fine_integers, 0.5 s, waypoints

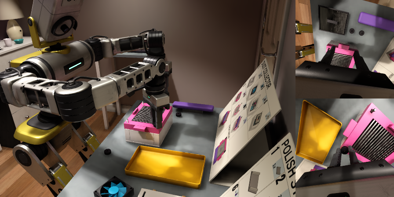R 439 -24 897, 0 0 -100, -72 70 0, 23. L 381 157 940, 0 0 -100, 100 1 0, 58. Base. Camera 710 -734 1351, -35 83 -43, 93 36 -6
43873,-2398,89750,-12245,28873,24,2327,38102,15657,94014,-22088,-22327,-22,5765,0,0,0

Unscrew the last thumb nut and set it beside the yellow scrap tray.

43869,-2398,89752,-15844,27068,33,1953,38143,15679,93977,-22165,-22271,-32,5766,-49,-5,4
